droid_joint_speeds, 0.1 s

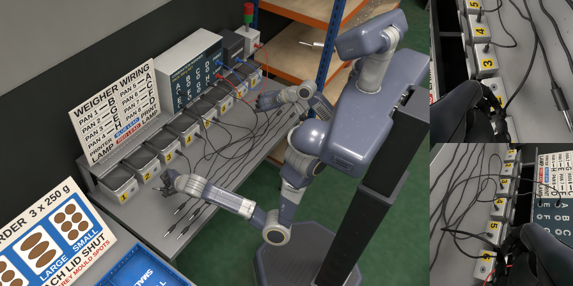R joints 40 -6 -44 127 12 -69 -76, 450 -148 155, 63 -32 -71, 45 89 0, 2, tips 17 34 107, 20 58 109, 6 45 63, -10 43 56, -22 42 51. L joints 75 19 -54 94 41 -59 -96, 528 389 71, 55 48 -69, -57 81 11, 3, tips 17 -34 106, 18 -59 107, 6 -45 63, -10 -42 56, -22 -42 51. Torso joints 589. Base. Camera -145 917 1236, 42 -53 -74, -79 -62 -1

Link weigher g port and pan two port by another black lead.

[-0.38, 0.78, -0.33, 0.01, 0.21, -0.45, 0.60, 1.00, -0.005, -0.027, 0.017, -0.008, 0.023, 0.015, 0.000, 0.000, 0.000, 0.000, 0.000, 0.000, 0.000, 0.000, 0.000, -0.03, 0.16, -0.06, -0.14, 0.42, -0.19, -0.51, 1.00, 0.000, 0.000, 0.000, 0.000, 0.000, 0.000, 0.000, 0.000, 0.000, 0.000, 0.000, 0.000, 0.000, 0.000, 0.000, 0.000, 0.000, 0.000, 0.00]
